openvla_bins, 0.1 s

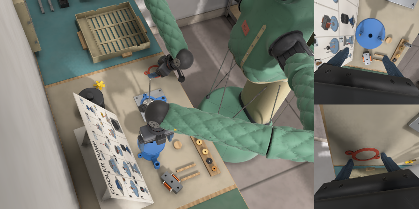R -8 -168 1629, -58 12 81, -51 72 -48, 80. L -5 141 1243, -5 53 85, 92 -31 24, 100. Base. Camera 1306, 5 -53 -85

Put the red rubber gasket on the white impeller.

128 128 128 127 128 128 178 128 128 128 128 128 128 231 128 128 128
